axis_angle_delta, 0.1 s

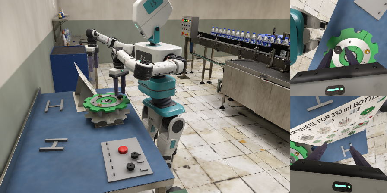R 360 -380 257, 0 0 -100, -64 -77 0, 98. L 339 36 186, 0 0 -100, 92 39 0, 51. Base. Camera 897 1263 699, -48 -79 -37, -86 52 1

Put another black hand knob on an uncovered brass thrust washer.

right position: 0.0 0.0 0.1
left position: 1.0 3.2 2.0; rotation: 0.00 0.00 1.00 16.1
base: 0.0 0.0 0.0
